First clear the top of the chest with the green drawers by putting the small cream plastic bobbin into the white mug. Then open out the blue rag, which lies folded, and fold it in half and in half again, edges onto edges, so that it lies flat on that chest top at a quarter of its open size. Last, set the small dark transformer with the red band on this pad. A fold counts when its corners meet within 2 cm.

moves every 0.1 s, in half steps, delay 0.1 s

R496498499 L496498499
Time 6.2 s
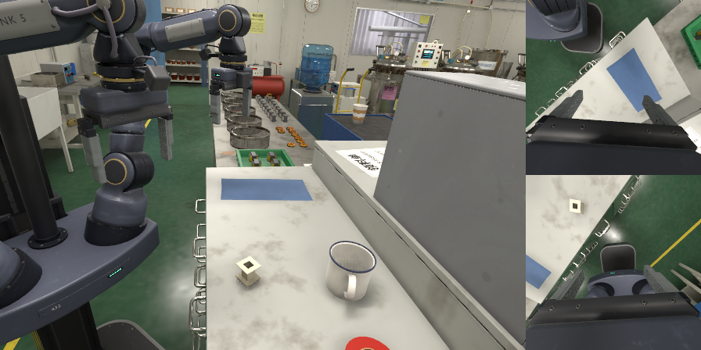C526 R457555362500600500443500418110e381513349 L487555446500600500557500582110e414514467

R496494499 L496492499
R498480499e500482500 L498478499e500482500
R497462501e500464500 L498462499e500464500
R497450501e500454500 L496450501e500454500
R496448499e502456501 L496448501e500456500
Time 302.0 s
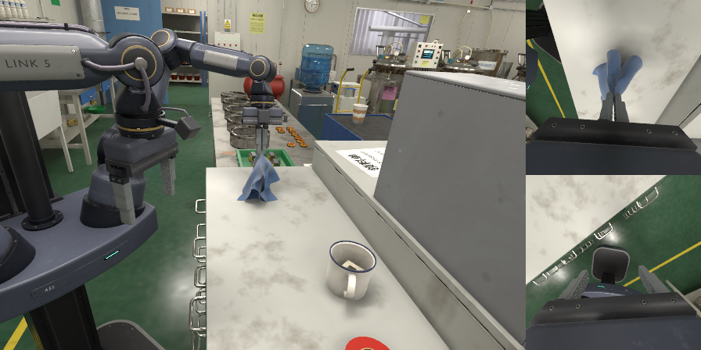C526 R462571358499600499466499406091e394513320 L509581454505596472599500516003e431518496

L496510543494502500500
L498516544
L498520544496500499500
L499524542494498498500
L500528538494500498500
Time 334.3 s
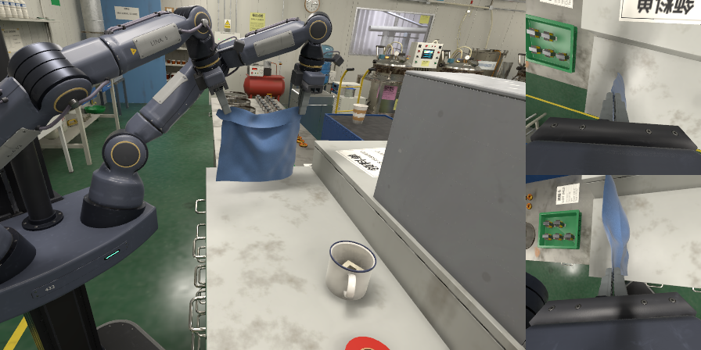C526 R483552454531590529531519407003e417524379 L537554471494598517530518406003e467523475

hold
L496498501
hold
hold
R496500501
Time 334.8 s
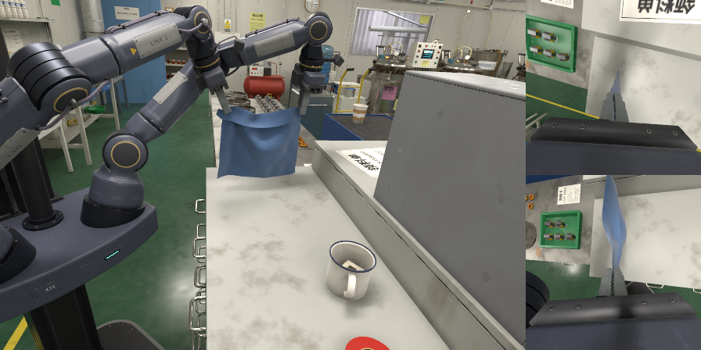C526 R484552454531590530532520407003e418524379 L537554471494598518530519407003e467523475

L496498501
hold
hold
hold
hold
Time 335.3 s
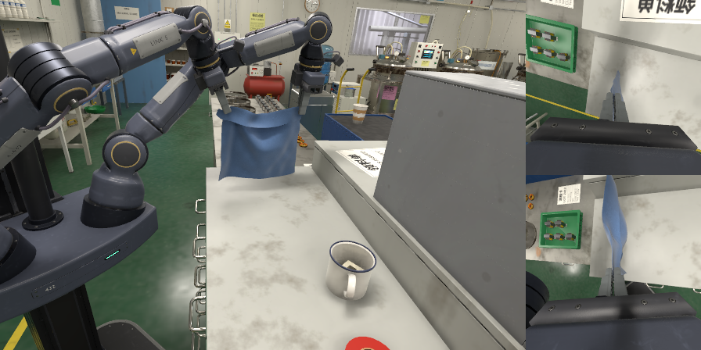C526 R483552454531590530532520407003e418524379 L537554472494598518530519407003e467523475

hold
hold
hold
hold
hold
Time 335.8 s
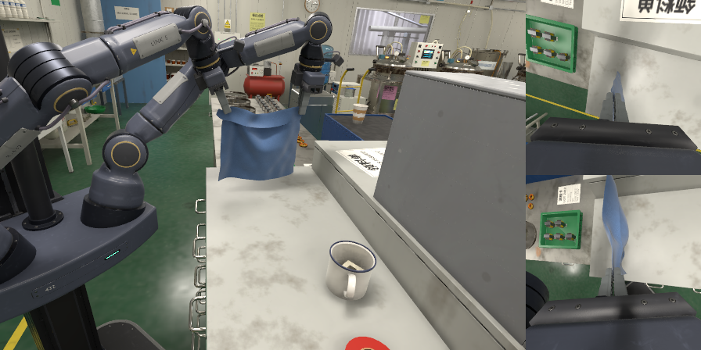C526 R484552454531590530532520407003e418524379 L537554472494598518530519407003e467523475

hold
hold
hold
hold
hold
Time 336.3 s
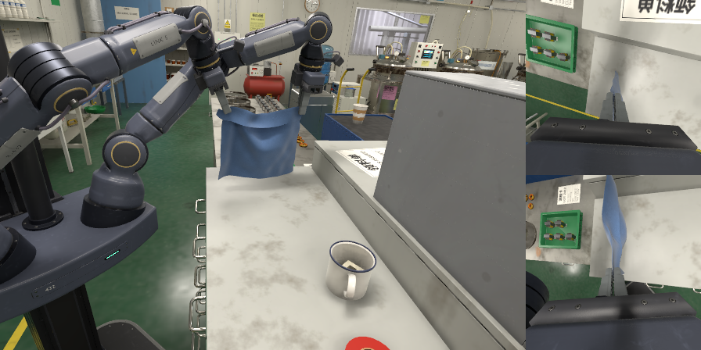C526 R484552454531590530532520407003e418524379 L537554472494598518530519407003e467523475

hold
hold
hold
hold
hold
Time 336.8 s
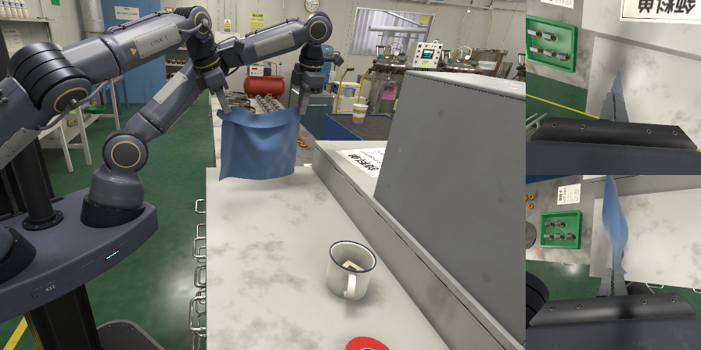C526 R484552454531590530532520407003e418524379 L537554472494598518530519407003e467523475

hold
hold
hold
hold
hold
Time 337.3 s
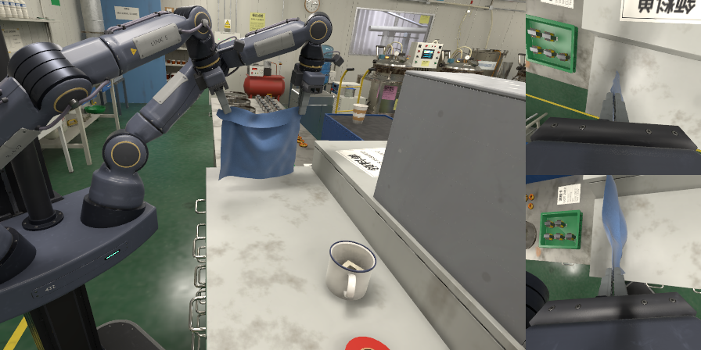C526 R484552454531590530532520407003e418524379 L537554472494598518530519407003e467523475

hold
hold
hold
hold
hold
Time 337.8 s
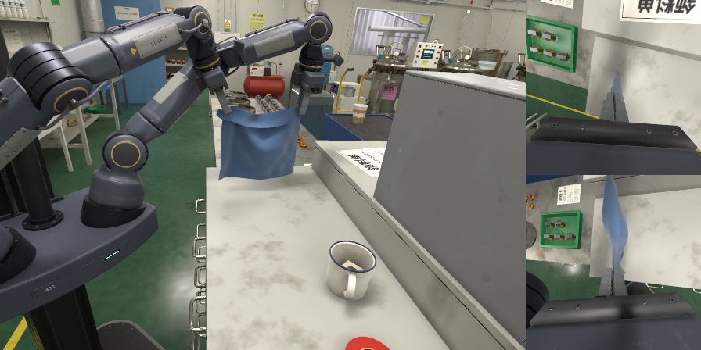C526 R484552454531590530532520407003e418524379 L537554472494598518530519407003e467523475

hold
hold
R499520485499500502500 L498516487
R504542470 L502536475502498501500
R510550457497500501500 L508546463502496501500
R512548449497498501500 L511546453
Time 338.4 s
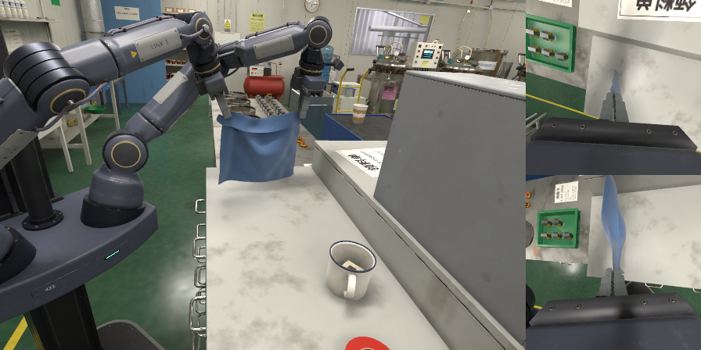C526 R485558450531591529532519407003e419523372 L537559468494598519531520407003e468524475

R514546444497498501500 L514544446496498499500
R516546438497500501500e517510449 L516542440
R517548440494500500500e515512454 L517546440495500496500
R517554440492500499500e513512460 L518552439493502496500
R515556442492500499500 L517556442492500498500
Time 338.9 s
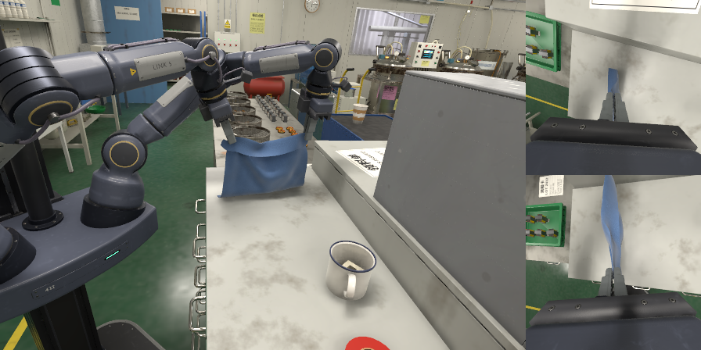C526 R490571436530592526532516407003e422525359 L542571454495599516532517407003e474528473

R515558442492500499500 L514558444492500498500
R517558442492500499500 L514558444492500498500
R516560446492500499500 L516558446490500497500e527534494
R513558447492500499500 L516558446490500497500e530538493
R513556447492500499500 L515556448493500496500e527534490
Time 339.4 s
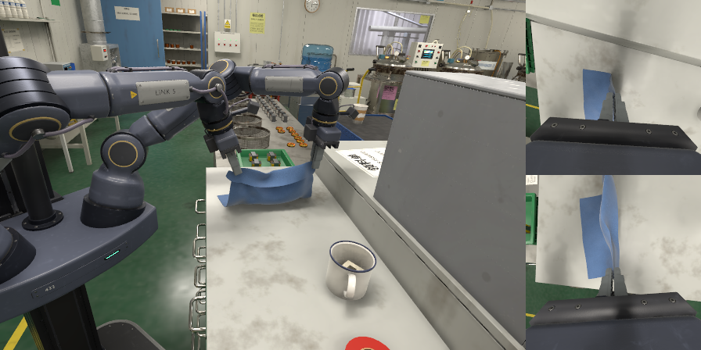C526 R495587421530593519532509406003e424528351 L548588439497600508533509406003e481536471

R513554447492500498500 L513552447495500496500e526532485
R514554450494500498500 L512552449494500498500
R514554450494500498500 L512552449492500498500
R514552450494500498500 L514552452492500498500
R511546453494500498500 L513546454495500496500
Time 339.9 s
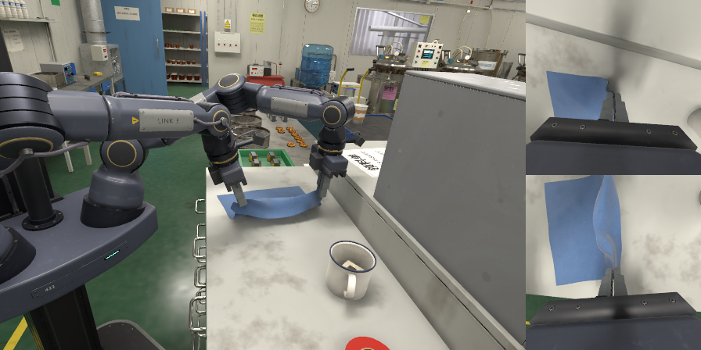C526 R499601408531594514532503405003e426532344 L552602426499600503533503406003e487544466

R511542455494500498500 L512540456497500497500
R511532459 L511532461
R511526461e506520475 L511528461498500499500
R509522465 L507522465
R506522468 L506518468
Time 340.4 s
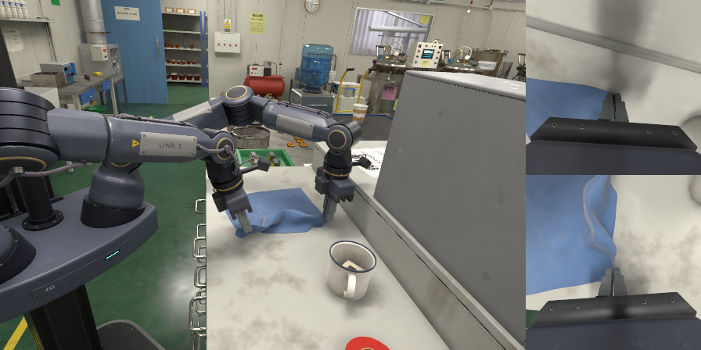C526 R503611397532594511532500405003e428536339 L556612415500600501533501406003e492550459

R502512482 L502510482
L500502494
hold
R498500499
hold
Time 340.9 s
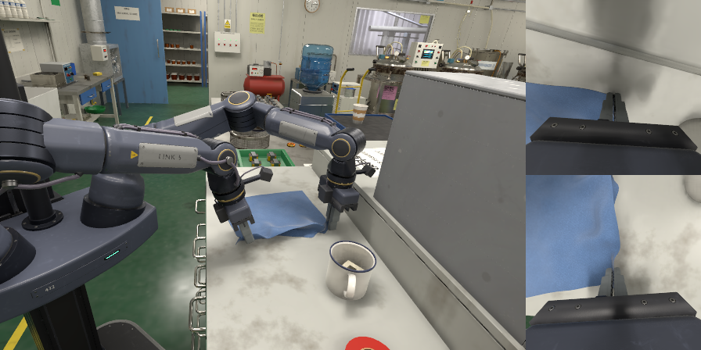C526 R504613393532594511532500405003e428537337 L557614412500600500533501405003e493551457

hold
R499488497489500496500 L498490499487500494500
R499478497478500491500 L499480497476500490500
R497472501470500488500 L497472501470500490500
R496476499468500489500 L498474499468500489500
R498486499468500489500 L500484500466500489500e479512563
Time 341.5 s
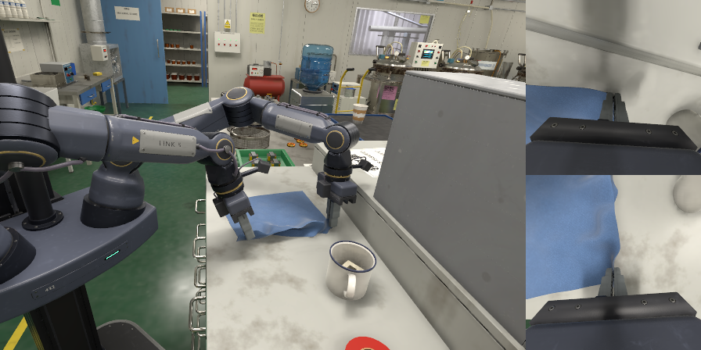C526 R504610393538592496532483407003e426531346 L557610411506599484532483407003e489549468

R497496501470500490500 L497496501468500489500e479520563
R496508507481500494500 L496508507
R492514510496500499500 L492514510496500499500
R492518510513500504500 L491516510513500504500
R492516510527500509500 L492516512527500509500
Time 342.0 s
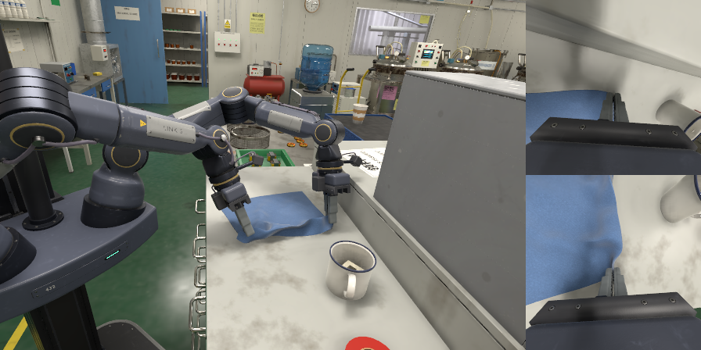C526 R504610395543588481531466411003e426531354 L557611413511594468531466411003e486552477

R492510510532500511500 L495508509532500511500
R495506509532500511500 L496506507532500511500
R496502507530498510500 L495502509530500510500
R496502505525500506500 L494500506527500509500
R497500503516500503500 L495500503516500503500
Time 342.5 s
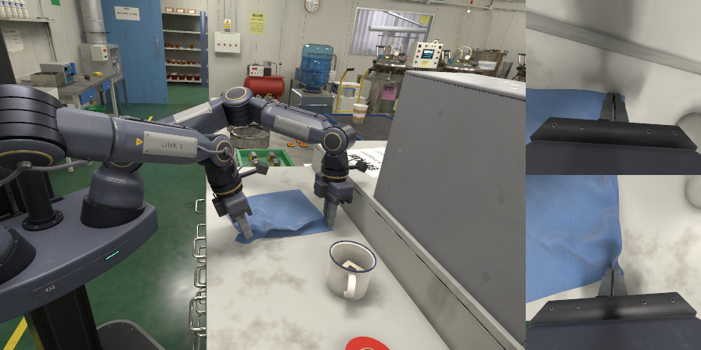C526 R503613397534594507533495406003e428535341 L556614416501600495533495406003e491550463

L496498501506500500500
R496498501
hold
hold
hold
L499498497
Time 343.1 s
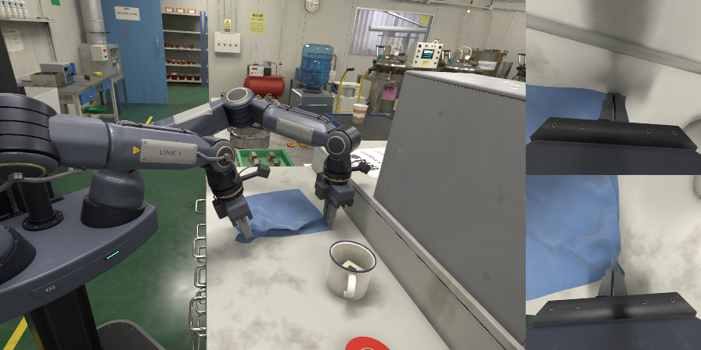C526 R503613397533594511533500406003e428536340 L556614416501600500533500406003e491550461

hold
R499498497
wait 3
R496500501 L496500499
L496502499
R496502499
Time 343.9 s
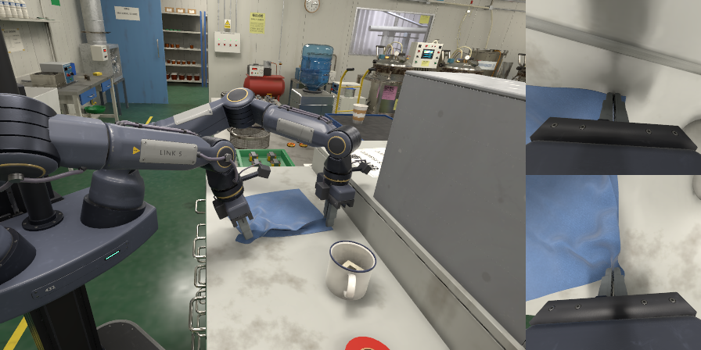C526 R503613397533594511533500406003e428536340 L556614415501600500533500406003e492550461

R498502499 L498504499
hold
hold
R499502496501500503540 L499502497500500500540
R499502489501500503540 L501502492500500500540
R501500484500500500540 L503502484500500500540
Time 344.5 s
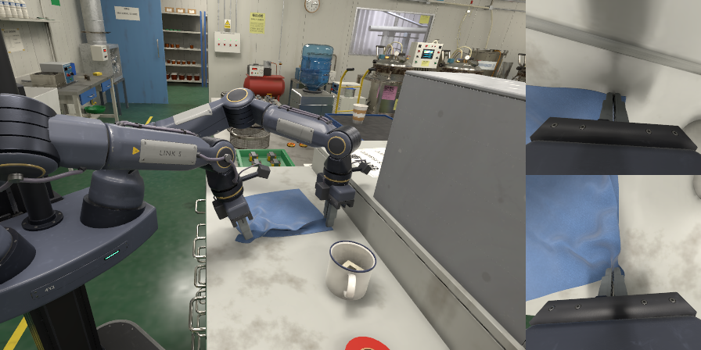C526 R503614397532594512533501406003e428536339 L556614415501600500533499406003e492550460

R502500480498500499540 L504502482500500500540
R504500480500500500540 L502502482500500500540
R504500482500500500535 L503502484500500500540
R501500484 L504502482500500500527
R502500482 L504502482
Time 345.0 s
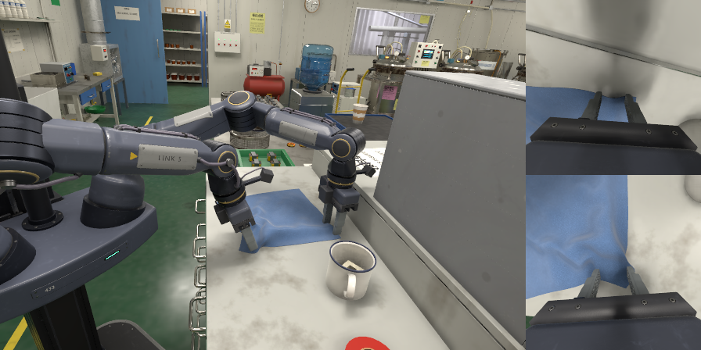C526 R505614392532594512533500406061e428537337 L558614411500600500533500406043e493552456

R502500482 L504502482
R504500482 L504502482
R503500484 L504502482
R501500485 L503502484
R500500487 L502502488
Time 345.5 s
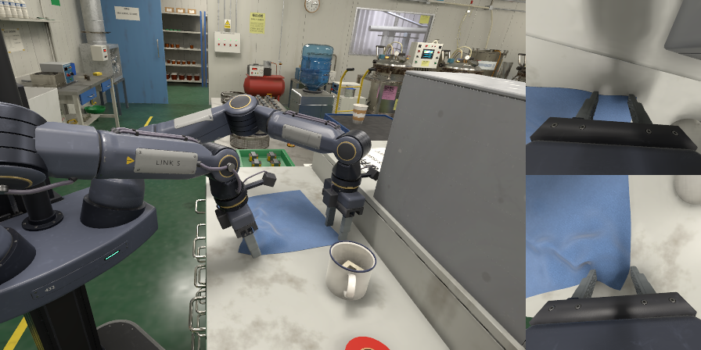C526 R506614388532594512533501406062e427537334 L559614407500600500533500406062e495553451

R499502489 L501502490
R501502490 L501502492
R501502492 L499502491
L499502491
hold
